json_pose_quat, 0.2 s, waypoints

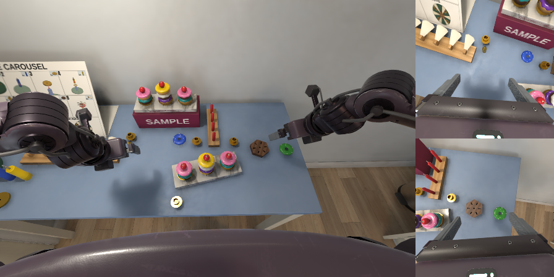R 456 -282 154, 41 10 -90, 22 -97 0, 110. L 395 264 155, 41 9 -91, 21 -98 0, 110. Base. Head -2 56. Camera 125 -2 634, 56 -2 -83, -4 -100 0
{"right": {"position": [0.456, -0.282, 0.154], "rotation": [0.027, -0.970, -0.109, -0.216], "gripper": 0.110}, "left": {"position": [0.395, 0.264, 0.155], "rotation": [0.023, -0.971, -0.104, -0.214], "gripper": 0.110}, "base": [0.000, 0.000, 0.000], "head": [-0.036, 0.979]}

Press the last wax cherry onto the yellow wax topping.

{"right": {"position": [0.457, -0.282, 0.154]}, "left": {"position": [0.394, 0.275, 0.153], "rotation": [0.024, -0.971, -0.105, -0.214]}}
